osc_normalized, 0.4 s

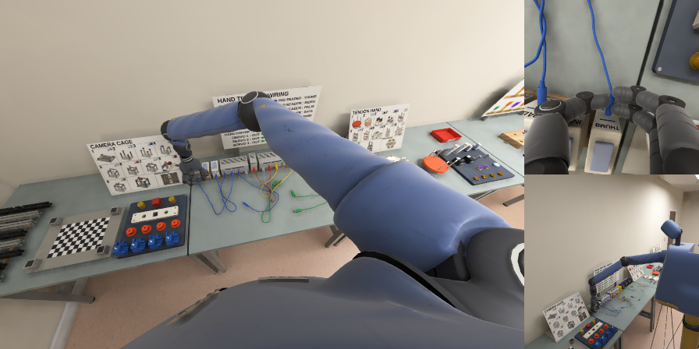R 791 230 40, -9 0 -100, -14 99 1, 2, tips 0 -14 159, 15 10 160, -15 10 160. Base. Head -12 52. Camera 131 -17 877, 60 -13 -79, -21 -98 0

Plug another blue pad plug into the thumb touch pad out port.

[0.024, -0.003, -0.002, 0.000, 0.000, 0.000, 1.00, 0.000, 0.000, 0.000, 0.000, 0.000, 0.000, 0.000, 0.000, 0.000, 0.000, 0.000, 0.000, 0.000, 0.000]
